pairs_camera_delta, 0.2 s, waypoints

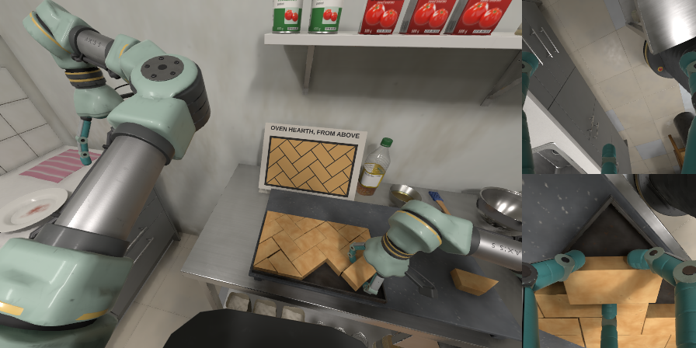R 290 271 512, -3 74 67, -100 -1 -4, 57, tips 0 -36 146, 29 13 145, -36 21 147. L -364 -74 493, 0 78 63, 99 9 -11, 142, tips 0 82 147, 71 -41 147, -71 -41 147. Base. Camera 631, 0 -78 -63

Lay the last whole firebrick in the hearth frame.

R: position x=+0 y=+0 z=+0 rotation rx=+0.0 ry=-0.2 rz=-0.1 grip=+5 thumb thumb_x=+0 thumb_y=-3 thumb_z=+0 index index_x=+3 index_y=+1 index_z=+0 middle middle_x=-3 middle_y=+1 middle_z=+0 | L: position x=+0 y=+0 z=+0 rotation rx=+0.0 ry=+0.0 rz=+0.0 | base forward=+0 left=+0 turn_left=-0.1
